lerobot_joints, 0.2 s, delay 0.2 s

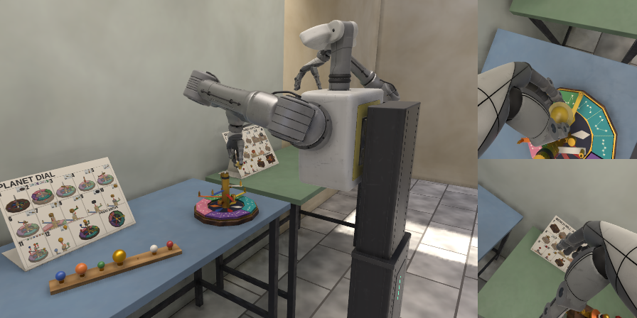R joints -9 90 58 122 98 -100 31, 408 -526 521, 0 0 -100, 100 0 0, 104, tips 9 -10 133, 25 112 135, 7 113 135, -11 113 131. L joints 103 16 -96 91 96 -64 59, 546 -148 203, -40 31 -86, -72 47 50, 22, tips 16 -32 134, 25 -71 135, 7 -70 135, -11 -46 60. Torso joints 790. Base. Camera -329 1010 611, 58 -77 -26, -80 -60 -1
{"right_j1.pos": -9.0, "right_j2.pos": 90.0, "right_j3.pos": 58.0, "right_j4.pos": 122.1, "right_j5.pos": 98.0, "right_j6.pos": -99.5, "right_j7.pos": 30.9, "right_grip.pos": 100, "right_thumb_x.pos": 8.8, "right_thumb_y.pos": -9.9, "right_thumb_z.pos": 133.1, "right_index_x.pos": 24.9, "right_index_y.pos": 112.3, "right_index_z.pos": 134.9, "right_middle_x.pos": 6.5, "right_middle_y.pos": 112.7, "right_middle_z.pos": 135.3, "right_ring_x.pos": -11.4, "right_ring_y.pos": 113.1, "right_ring_z.pos": 131.3, "left_j1.pos": 103.4, "left_j2.pos": 15.9, "left_j3.pos": -96.0, "left_j4.pos": 90.9, "left_j5.pos": 95.6, "left_j6.pos": -64.4, "left_j7.pos": 59.5, "left_grip.pos": 21, "left_thumb_x.pos": 15.5, "left_thumb_y.pos": -32.1, "left_thumb_z.pos": 134.0, "left_index_x.pos": 25.5, "left_index_y.pos": -70.5, "left_index_z.pos": 135.1, "left_middle_x.pos": 6.6, "left_middle_y.pos": -69.7, "left_middle_z.pos": 135.0, "left_ring_x.pos": -10.7, "left_ring_y.pos": -46.3, "left_ring_z.pos": 60.3, "t1.pos": 789.7, "forward.pos": 0.0, "left.pos": 0.0, "turn_left.pos": 0.0}

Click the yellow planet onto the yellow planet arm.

{"right_j1.pos": -9.0, "right_j2.pos": 90.1, "right_j3.pos": 58.0, "right_j4.pos": 122.2, "right_j5.pos": 98.1, "right_j6.pos": -99.5, "right_j7.pos": 31.1, "right_grip.pos": 100, "right_thumb_x.pos": 8.8, "right_thumb_y.pos": -9.9, "right_thumb_z.pos": 133.1, "right_index_x.pos": 24.9, "right_index_y.pos": 112.2, "right_index_z.pos": 134.9, "right_middle_x.pos": 6.5, "right_middle_y.pos": 112.7, "right_middle_z.pos": 135.4, "right_ring_x.pos": -11.4, "right_ring_y.pos": 113.0, "right_ring_z.pos": 131.4, "left_j1.pos": 98.4, "left_j2.pos": 7.3, "left_j3.pos": -100.0, "left_j4.pos": 82.1, "left_j5.pos": 91.0, "left_j6.pos": -60.5, "left_j7.pos": 62.1, "left_grip.pos": 7, "left_thumb_x.pos": 15.5, "left_thumb_y.pos": -39.6, "left_thumb_z.pos": 132.5, "left_index_x.pos": 25.2, "left_index_y.pos": -67.0, "left_index_z.pos": 133.9, "left_middle_x.pos": 6.6, "left_middle_y.pos": -66.1, "left_middle_z.pos": 133.9, "left_ring_x.pos": -10.6, "left_ring_y.pos": -45.5, "left_ring_z.pos": 60.9, "t1.pos": 789.7, "forward.pos": 0.0, "left.pos": 0.0, "turn_left.pos": 0.0}
